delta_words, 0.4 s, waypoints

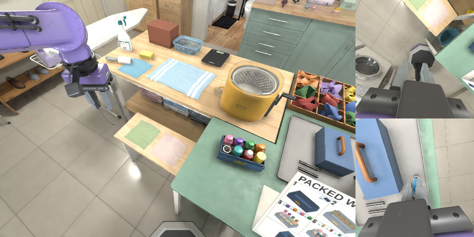R 802 617 233, 13 97 21, 85 0 -52, 9. L -220 347 325, 0 100 0, 100 0 0, 31. Base. Head 0 52. Camera 740, 0 79 62, 100 0 0

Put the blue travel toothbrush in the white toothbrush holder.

R left 9 up 51 away 3 close 9 L right 0 B500500500 E500500
